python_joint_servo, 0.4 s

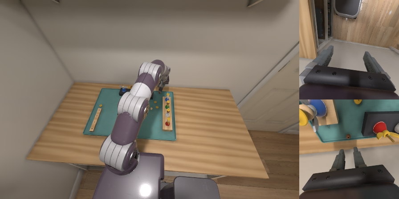R joints 108 57 12 61 15 32 -34, -94 -765 896, 3 -34 -94, 100 9 0, 29. L joints -16 4 25 97 0 54 16, 403 87 1075, 0 0 -100, 0 100 0, 94. Torso joints 725. Base. Head -86 52. Camera -55 -78 1594, 4 -61 -79, -100 -7 0
right.servo_j([1.882, 1.002, 0.213, 1.061, 0.254, 0.555, -0.598])
right.gripper.move(0.029)
left.servo_j([-0.281, 0.072, 0.430, 1.697, 0.002, 0.943, 0.280])
left.gripper.move(0.094)
torso.move(0.725)
base.move(0.000, 0.000, 0.000)
head.move(-1.499, 0.909)

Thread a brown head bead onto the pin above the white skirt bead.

right.servo_j([1.880, 1.071, 0.235, 1.028, 0.279, 0.493, -0.624])
head.move(-1.497, 0.909)
